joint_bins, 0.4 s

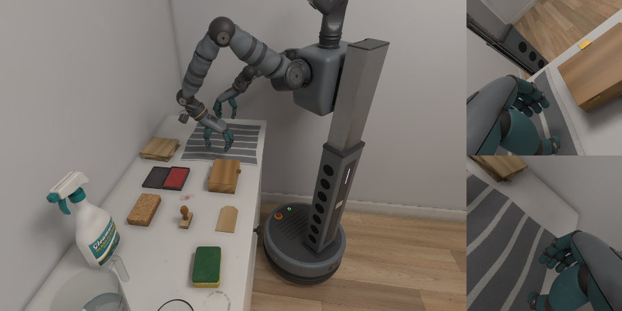R joints 80 -17 -92 82 49 -69 60, 348 258 879, 0 0 -100, 69 72 0, 44, tips 15 17 124, 21 76 125, 4 76 125, -12 77 122, -28 79 109. L joints -21 134 -46 104 -19 67 4, 162 423 878, 0 0 -100, 69 72 -1, 44, tips 15 -18 125, 21 -76 125, 4 -76 125, -12 -77 122, -27 -79 109. Torso joints 684. Camera -558 851 1461, 66 -46 -60, -58 -81 -3

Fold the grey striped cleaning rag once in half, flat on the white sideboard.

121 130 125 125 122 132 126 118 128 128 128 128 128 128 128 128 128 128 128 128 128 128 128 120 122 135 126 126 122 132 116 128 128 128 128 128 128 128 128 128 128 128 128 128 128 128 128
